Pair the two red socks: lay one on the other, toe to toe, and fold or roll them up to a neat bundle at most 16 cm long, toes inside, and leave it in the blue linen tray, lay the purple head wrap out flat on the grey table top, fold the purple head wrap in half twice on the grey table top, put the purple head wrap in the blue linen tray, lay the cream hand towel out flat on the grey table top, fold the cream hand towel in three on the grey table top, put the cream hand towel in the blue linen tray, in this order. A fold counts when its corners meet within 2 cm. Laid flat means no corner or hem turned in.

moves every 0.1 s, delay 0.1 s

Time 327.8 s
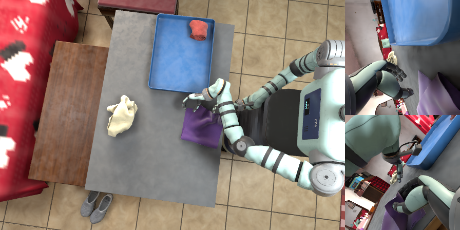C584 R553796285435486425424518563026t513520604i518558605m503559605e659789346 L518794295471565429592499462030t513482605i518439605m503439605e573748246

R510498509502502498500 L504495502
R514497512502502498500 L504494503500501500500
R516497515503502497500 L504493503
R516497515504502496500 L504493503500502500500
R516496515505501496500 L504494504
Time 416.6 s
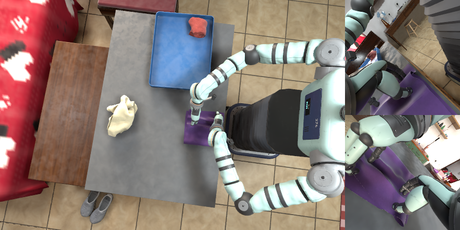C584 R524807283500600497480497402031t513520604i518563605m504565605e587753349 L554804279500600502480502402030t513479604i518437606m503436605e572746188

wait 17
R501501501
hold
R501502500
hold
hold
hold
hold
hold
hold
hold
hold
hold
R501495501 L501494499
R501489501 L501488499
R501485500t500495500i500501500 L500484500t499506500
R502484500t500491500i500505500m500503500 L501484501t500509500i500495499m500496500
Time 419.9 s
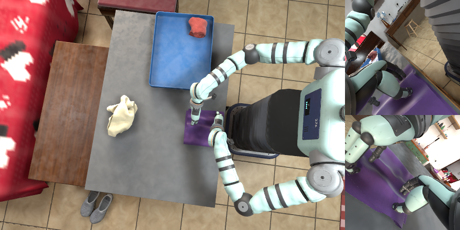C584 R524805283500600497480497402032t513520605i518563605m504565605e586753350 L554802279500600502480502402030t513480604i518437606m503436605e571745188

R502490500 L502490501i500495500
Li500496500
Ri500501500
Lt500501500
R501498501
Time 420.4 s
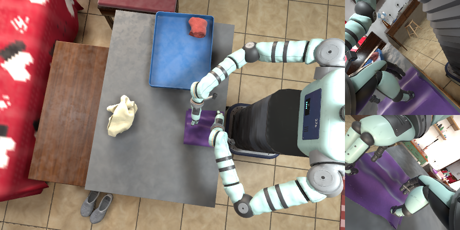C584 R524801283500600496480496402044t513511605i518568605m503568605e586751352 L554798279500600502480502402043t513488604i518432606m503432605e570743187

hold
R501497498t500495500i500505500m500505500 L502497498500499500500t500505500i500496500m500496500
R499494493500499500500t500492500i500508500m500508500 L502495494500498500500
R498492490500497500500 L501493492500497500500t500504500
R498492489500497500500 L501493491500497499500
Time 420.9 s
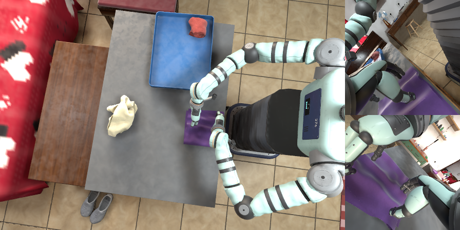C584 R524799281500600496481496402055t512506605i518573605m503573605e585751350 L554797278500600502482502402050t513492604i518429606m503429605e571742186

R499494492500498500500 L502495492500498499500
R500496496 L502497497
hold
hold
hold
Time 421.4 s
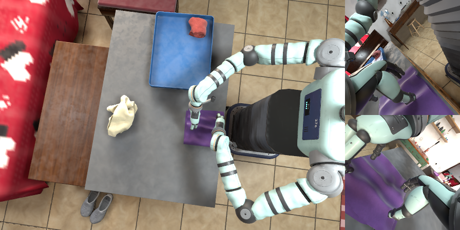C584 R523798278500600496484496401060t512503605i518575605m503575605e583749347 L554795275500600502485502401052t513493604i518429606m503429605e572741183

hold
L503499509500500501500t500496500i500502500m500503500
L505499518t500490500i500508500m500508500
L507499521499499501500t500487500i500511500m500512500
L507499520t500488500i500512500m500512500
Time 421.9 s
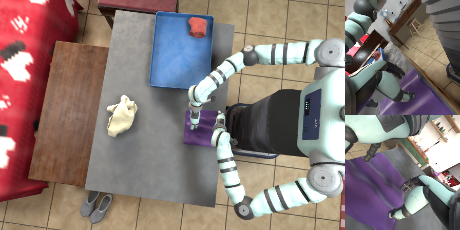C584 R523798278500600496484496401060t512503605i518575605m503575605e583749347 L555795280500600502485502401042t513488604i518433606m503433605e570741186

L506501520498499501500t500498500i500502500m500501500
L506504518497499501500t500494499i500504499m500502499
L505502511t500499500i500503500m500503500
Lt500499500i500503500m500502500
Lt500496499i500505499m500503499
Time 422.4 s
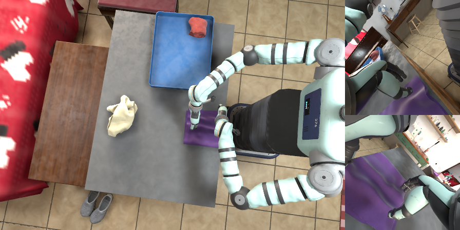C584 R523798278500600496484496401060t512503605i518575605m503575605e583749347 L557797288499600498487498401024t513479604i518442605m503442605e567743195

Lt500501500i500501500m500501500
L501500500t500496499i500503499m500502499
L501503500t500502501i500499501m500499501
L501506500t500497500i500502500m500501500
L501508500499500500500t500493499i500505499m500502500
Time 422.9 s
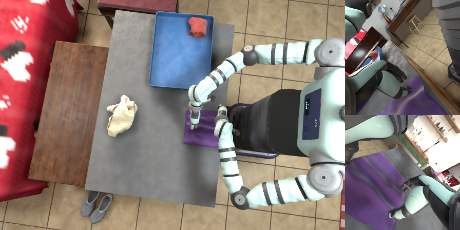C584 R523798278500600496484496401060t512503605i518575605m503575605e583749347 L557798288499600498487498401021t513477604i518444605m503443605e568743195

L501508501t500501500i500499500m500501500
L501508501
L501508500
L501505500
Lm500499500
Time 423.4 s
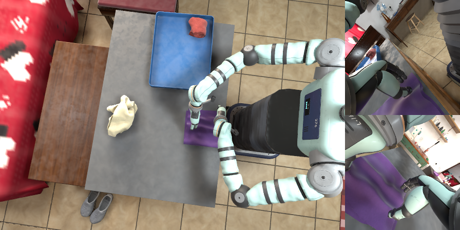C584 R523798278500600496484496401060t512503605i518575605m503575605e583749347 L557803288499600497487497401021t513478604i518444605m503444605e569746196

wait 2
L501499500
L501500500
L501501500
L501501500
L501501500
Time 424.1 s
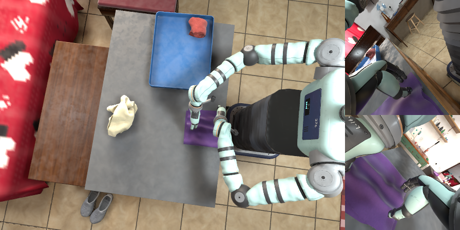C584 R523798278500600496484496401060t512503605i518575605m503575605e583749347 L557804288499600497487497401022t513478604i518444605m503443605e569747196

hold
Lt500500501
hold
hold
Li500499500
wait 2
Lt500494500i500505500m500504500
L501501502
L501501503m500504500
L502501504t500493499i500505500m500504500
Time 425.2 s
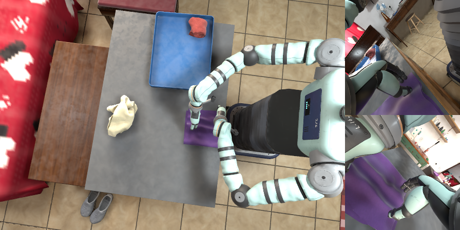C584 R523798278500600496484496401060t512503605i518575605m503575605e583749347 L557804289499600497487497401018t513476605i518446605m503446605e569747196

L502501504t500498499i500505500m500504500
L502501504m500504500
Lt500495499i500502499m501500500
Lt501490498i500503499m500500499
Lt501486497i500505498m500501499
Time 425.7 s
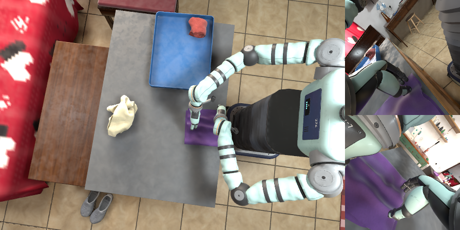C584 R523798278500600496484496401060t512503605i518575605m503575605e583749347 L557804290499600497487497401011t512475605i518452605m503451605e568747198

Lt501488497
hold
Li499503499m500502500
hold
Lt501497499
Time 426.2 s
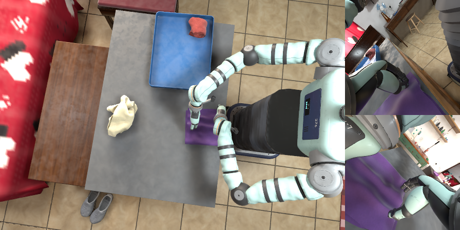C584 R523798278500600496484496401060t512503605i518575605m503575605e583749347 L557804290499600497487497401000t513462602i517456604m503452604e569747198

L501499500i500503499m500501500
Lm500501500
R503498503t500505500i500494500m500495500 L501497500
R507496508501499500500 L501493500
R513495513502498499500i500494500m500495500 L501489500m500501500
R519496518503498498500t500504500i500495500m500495500 L502488500t501497499
R501498500500500500500t500504500i500495500m500495500 L501498500t500506502i500497501m500500501
